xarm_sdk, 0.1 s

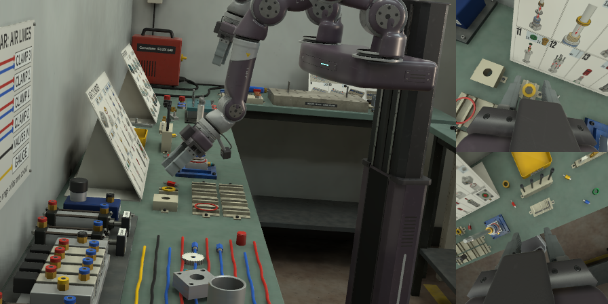R 336 -328 313, 23 -12 -97, -45 -89 0, 50. L 562 89 73, 68 -1 -73, -2 -100 0, 45. Base. Camera 951 1854 543, -29 -93 -22, -96 27 9
right.set_servo_cartesian([336.2, -328.2, 313.4, 179.9, -14.9, -26.7])
right.set_gripper_position(449)
left.set_servo_cartesian([562.0, 89.3, 73.4, -179.8, -43.1, -1.6])
left.set_gripper_position(404)
base.move(0.0, 0.0, 0.0)

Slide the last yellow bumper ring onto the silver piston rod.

right.set_servo_cartesian([336.0, -328.2, 313.3, 179.9, -14.9, -26.6])
left.set_servo_cartesian([561.7, 90.1, 48.1, -179.8, -43.0, -1.5])
base.move(-0.1, -0.2, 0.0)
